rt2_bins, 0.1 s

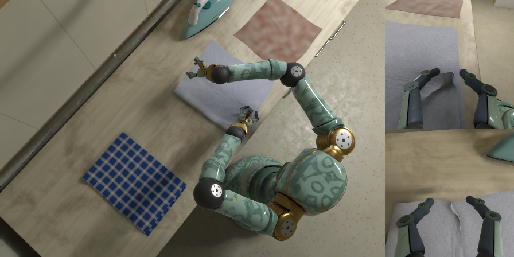R 630 -95 51, 72 2 -69, 3 -100 0, 43, tips 0 -27 96, 0 27 97. L 347 -111 39, 6 -83 -56, -100 -7 0, 26, tips 0 18 96, 0 -18 96. Camera 324 270 1110, 14 -17 -98, -77 -63 0

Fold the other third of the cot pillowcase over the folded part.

0 129 116 130 128 125 131 151 128 129 128 128 128 128 128 117 134 125 128 130 171 128 128 128 128 128 128
